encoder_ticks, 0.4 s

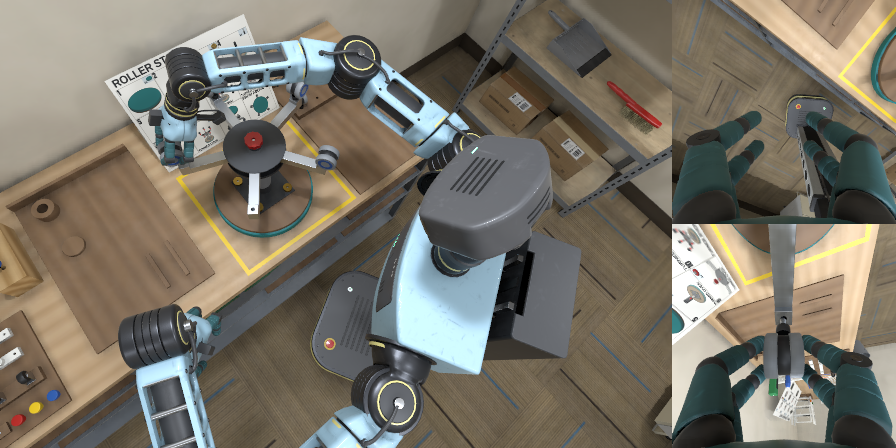R joints 104 19 -95 60 -77 71 88, 650 -63 1120, 31 28 -91, -67 74 0, 31, tips 18 -24 131, 19 24 131, -19 24 131, -19 -24 131. L joints 97 67 -74 116 -77 108 -35, 403 273 1124, 0 0 -100, 6 -100 0, 45, tips 18 30 131, 19 -31 131, -19 -31 131, -19 31 131. Torso joints 731. Base. Camera 217 240 1861, 5 -36 -93, -93 -36 9
3235,2269,962,2727,1168,2861,3048,31,18,-24,131,19,24,131,-19,24,131,-19,-24,131,3155,2815,1202,3373,1168,3282,1651,45,18,30,131,19,-31,131,-19,-31,131,-19,31,131,731,0,0,2048

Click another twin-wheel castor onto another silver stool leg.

3222,2279,958,2748,1159,2839,3053,16,18,-3,123,19,-8,116,-19,-8,116,-19,9,116,3155,2815,1202,3373,1168,3283,1651,45,19,30,131,19,-31,131,-19,-30,131,-19,31,131,731,0,0,2048
